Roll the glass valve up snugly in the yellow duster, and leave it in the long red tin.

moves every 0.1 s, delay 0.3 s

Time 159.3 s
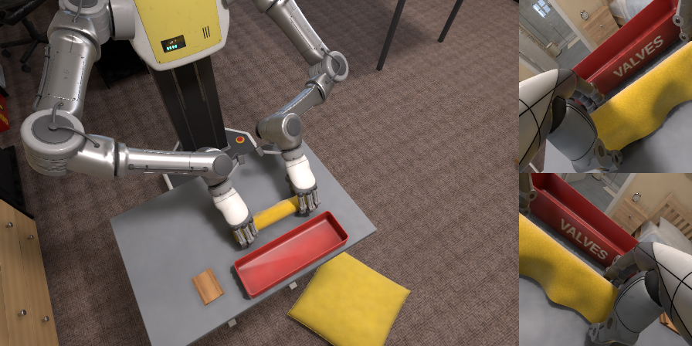C558 R480718342505600493552491415054t513515634i525585635m507585636r489587632e394620347 L520718363504600492457509590053t513484634i525414636m506415635r489414631e549683468

Rt501504500i500495500m500495500r500495500 Li500506500m500505500r500505500
Rt501504500i500495500m500495500r500494500 Lt501496500i500506500m500505500r500505500
Rt501505500i500495500m500495500r500494500 Li500506500m500505500r500505500
Rt501505500i500495500m500494500r500494500 Lt501496501i500506500m500505500r500505500
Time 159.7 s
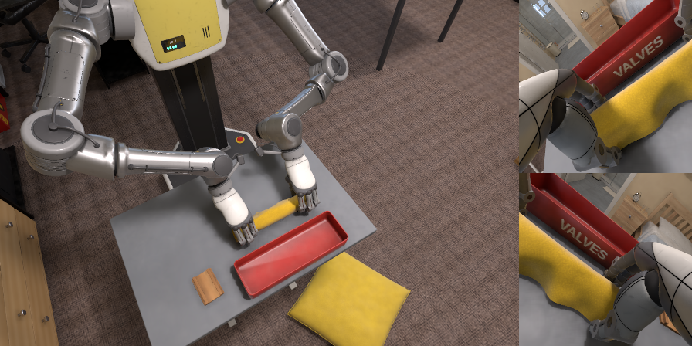C558 R480718342505600493552491415043t513519634i525579635m507579636r489580632e394620347 L520718363504600492457509590042t514480634i525421636m506421635r489421631e549683468

Rt501505500i500495500m500494500r500494500 Li500506500m500505500r500505500
Rt501505500i500495500m500494500r500494500 Lt501496500i500506500m500505500r500505500
Rt501505500i500495500m500494500r500494500 Lt501494500i500506500m500505500r500505500
Rt501505500i500495500m500494500r500494500 Lt501494500i500506500m500505500r500505500
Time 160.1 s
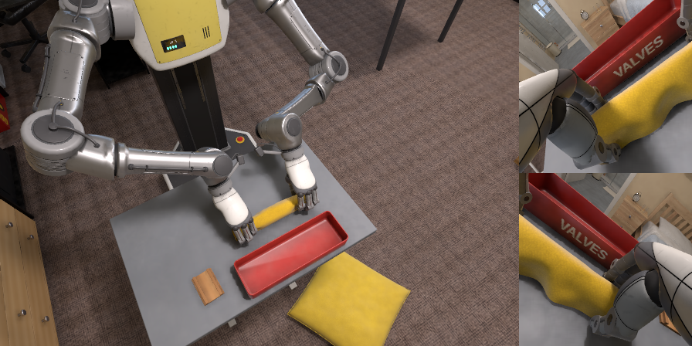C558 R480718342505600493552491415031t514525634i525573635m507572636r489573632e394620347 L520718363504600492457509590032t514476634i525428636m506427635r489427631e549683468

Rt501505500i500494500m500494500r500494500 Lt501495500i500506500m500505500r500505500
Rt501505500i500494500m500494500r500494500 Lt501495500i500506500m500505500r500505500
Rt501505500i500494500m500494500r500494500 Lt501495500i500507500m500505500r500505500
Rt501505500i500494500m500494500r500494500 Lt501495500i500507500m500505500r500505500
